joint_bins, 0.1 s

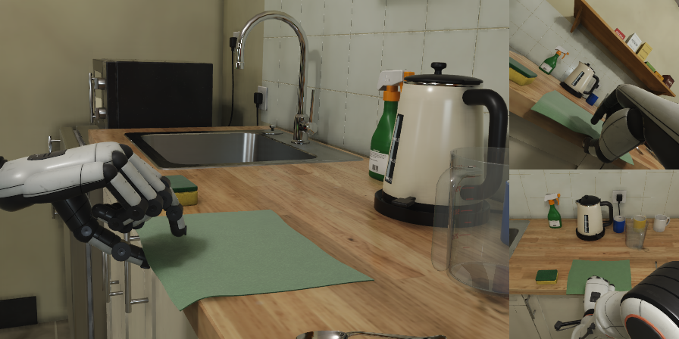R joints -43 18 141 -145 78 139, 566 205 925, 66 -10 -74, 74 -10 67, 17, tips 21 41 177, 22 97 178, 9 62 105, -14 57 94, -30 55 85. Torso joints 480. Camera 438 -448 1156, 36 91 -21, 93 -36 3

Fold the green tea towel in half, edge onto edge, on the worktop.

128 127 128 129 126 127 22 128 129 128 128 127 128 128 128 128 128 128 128 128 128 128 128
